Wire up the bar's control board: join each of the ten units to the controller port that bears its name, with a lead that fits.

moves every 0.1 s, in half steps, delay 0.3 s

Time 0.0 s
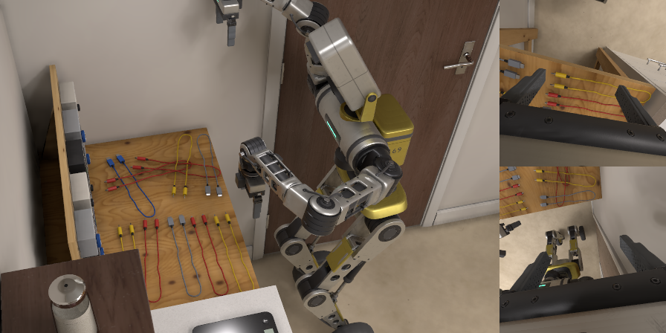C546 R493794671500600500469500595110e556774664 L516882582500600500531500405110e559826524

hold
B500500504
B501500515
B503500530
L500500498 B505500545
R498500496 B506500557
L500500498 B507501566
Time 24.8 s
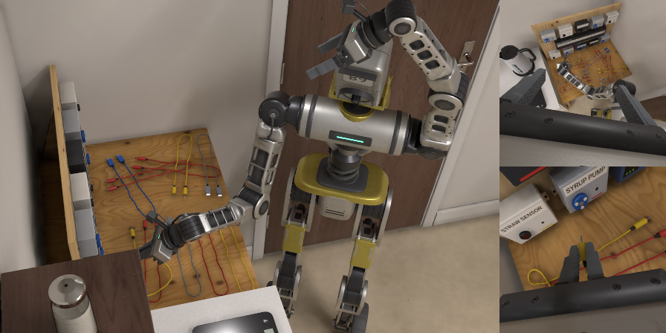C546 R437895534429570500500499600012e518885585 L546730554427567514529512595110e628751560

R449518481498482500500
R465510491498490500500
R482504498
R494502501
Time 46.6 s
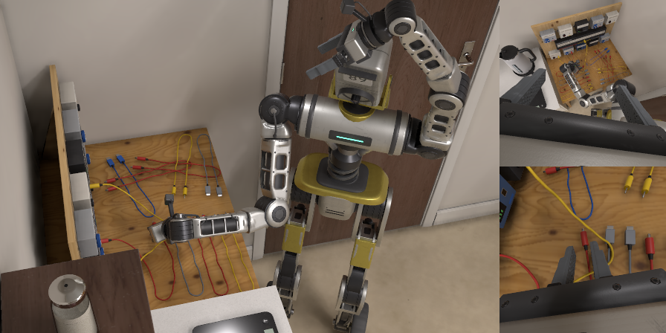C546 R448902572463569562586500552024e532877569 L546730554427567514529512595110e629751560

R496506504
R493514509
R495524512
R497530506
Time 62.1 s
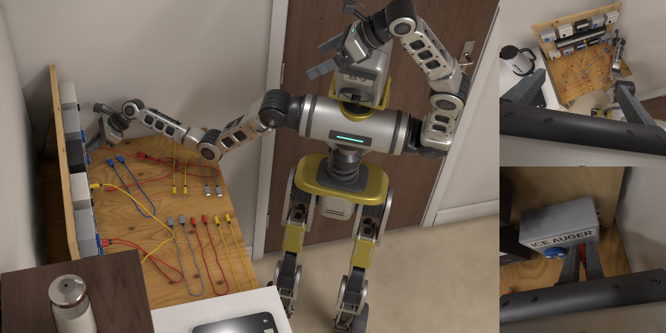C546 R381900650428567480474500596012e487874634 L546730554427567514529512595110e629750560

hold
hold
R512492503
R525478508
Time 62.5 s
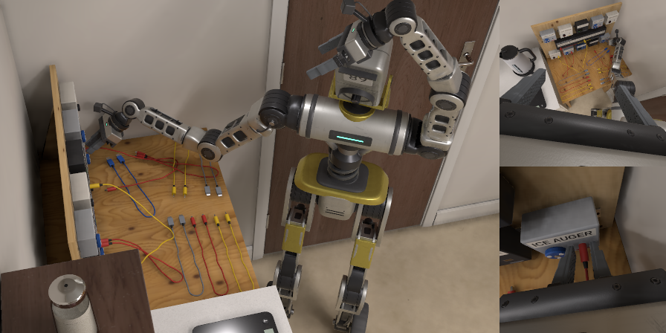C546 R381900650428567480474500596024e487874634 L546730554427567514529512595110e629750560

R541458512500500498500
R555444515
R569434512500498498500
R578428503500498496500
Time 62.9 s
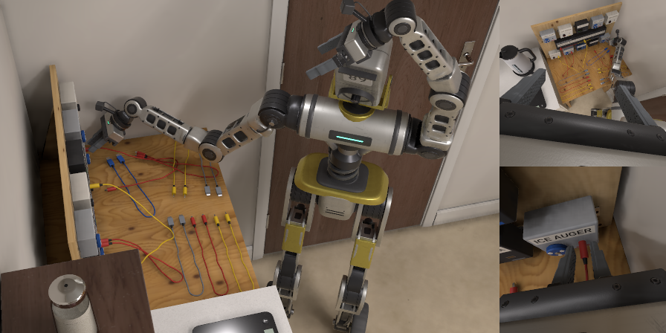C546 R385897651428567481474500596024e490876634 L546730554427567514529512595110e629750560

R573452469501498494500
R561486429501498492500
R543516400501496492500
R530532390501496494500e533528443
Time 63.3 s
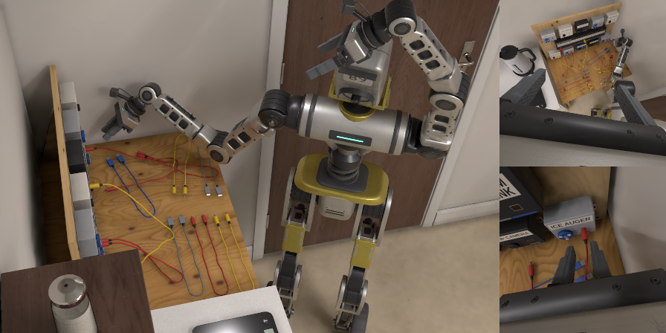C546 R398884653430568481473500596024e495879636 L546730554427567514529512595110e629750560

R520542387500494498500
R514546391500492502500
R504554418498492502500
R492562453
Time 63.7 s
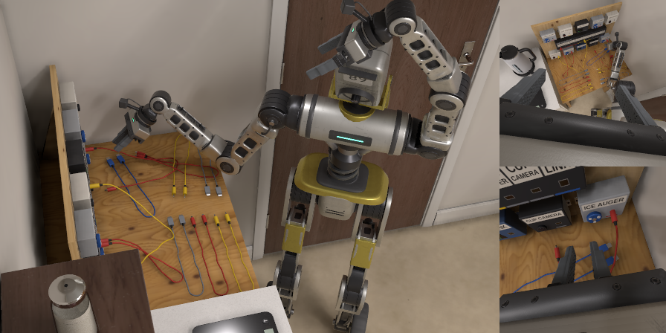C546 R408885635433572480472500596024e502885628 L546730554427567514529512595110e629750560

R488556481
R491540493500498502500
R494518497500498502500
R498506500
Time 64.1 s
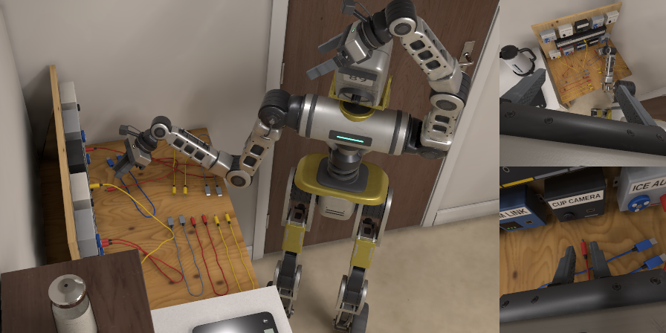C546 R409896618433571477467500595024e509889619 L546730554427567514529512595110e629750560

hold
hold
R490508495
R483518492500502500500
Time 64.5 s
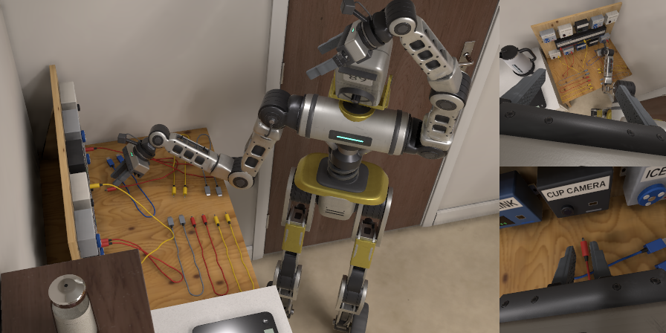C546 R408902617433571476466500594024e511889619 L546730554427567514529512595110e629750560

R483530492
R488534497
R494530499
R498520500
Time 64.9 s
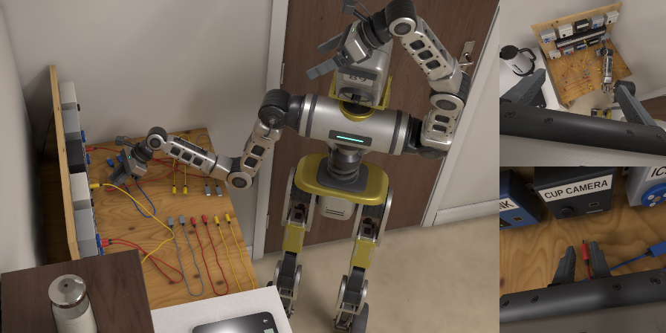C546 R405904616433571477467500594024e510889618 L546730554427567514529512595110e629750560

R500510500
hold
hold
R500500500500500498476
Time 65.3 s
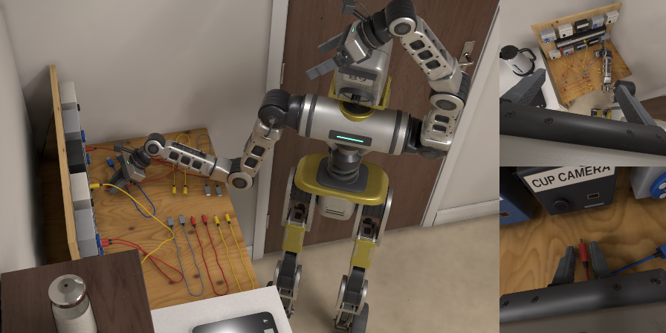C546 R404910616433570477467500594024e510889618 L546730554427567514529512595110e629750560

hold
hold
hold
R500498500
R506486501
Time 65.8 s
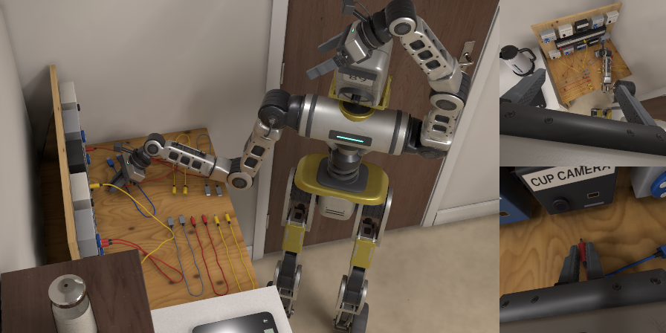C546 R404910616434571477467500594012e510889618 L546730554427567514529512595110e629750560

R512468503
R522448504e502502498
R528432503e502502496
R539422490
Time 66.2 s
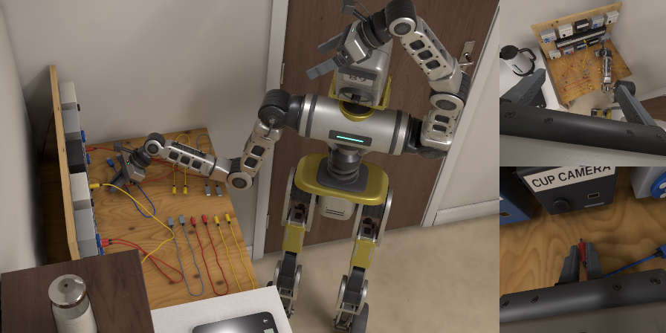C546 R404909616434571477467500594011e510889618 L546730554427567514529512595110e629750560

R549418474
R556426455
R560436441
R557442429500500500500
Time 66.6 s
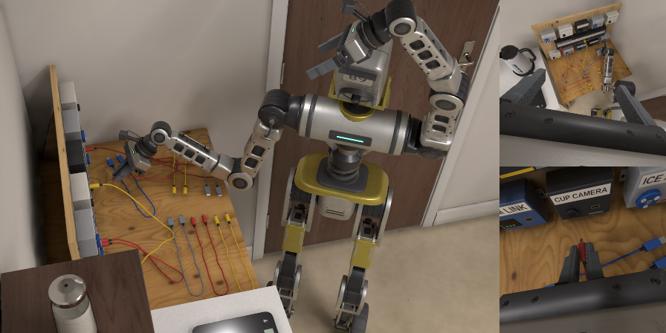C546 R410895616433571477467500595011e510889618 L546730554427567514529512595110e629750560

R551446420
R542454411500502500500
R535458407500504500500
R521464402500504500500
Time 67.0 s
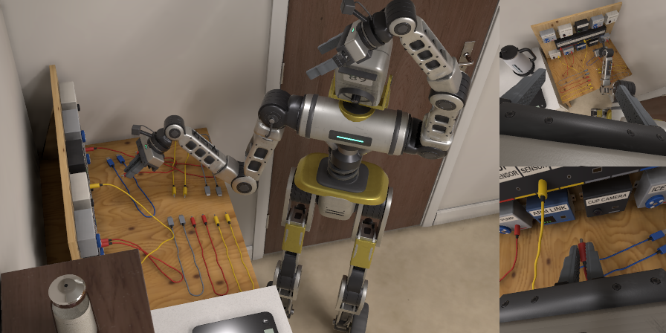C546 R423881604433571477468500595011e513890613 L546730554427567514529512595110e629750560

R505472402500504500500
R472490413498504500500
R442508428498504500500
R430522451
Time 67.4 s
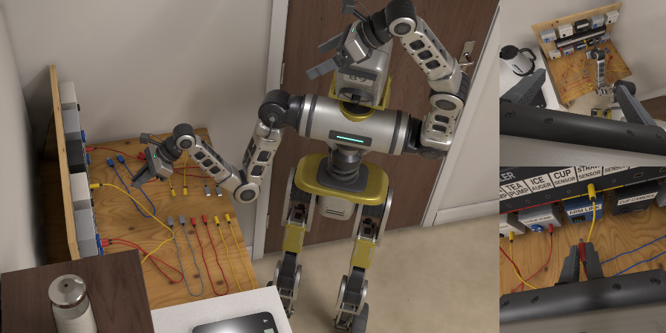C546 R430872585432571479470499595011e512889603 L546730554427567514529512595110e629750560

R436524472
R453518488
R468512493
R484506497
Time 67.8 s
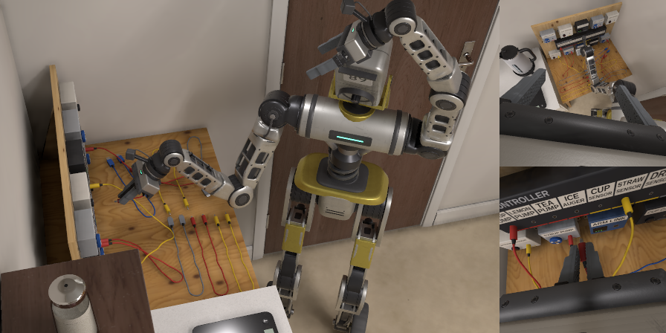C546 R420872569432571481473500596011e506885595 L546730554427567514529512595110e629750560

hold
R500500502500502500500
hold
hold
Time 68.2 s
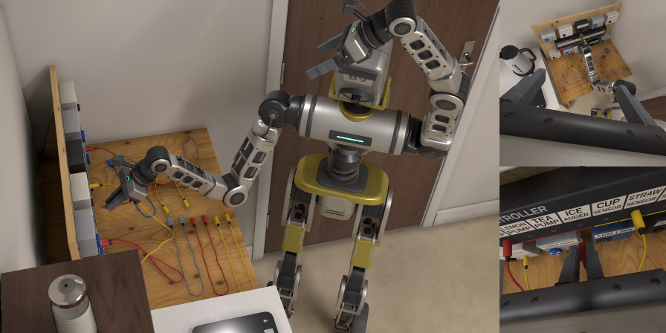C546 R413875567432571481473500596011e502883595 L546730554427567514529512595110e629750560

hold
hold
hold
R482502494
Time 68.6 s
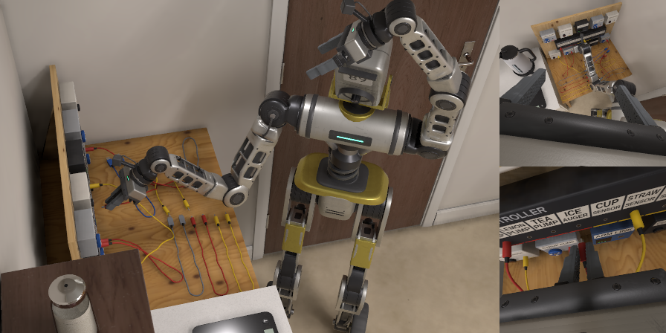C546 R413875567432571481474500596011e502883595 L546730554427567514529512595110e629750560

R469502489
R471500489
R478498494
R482498496
R482500496
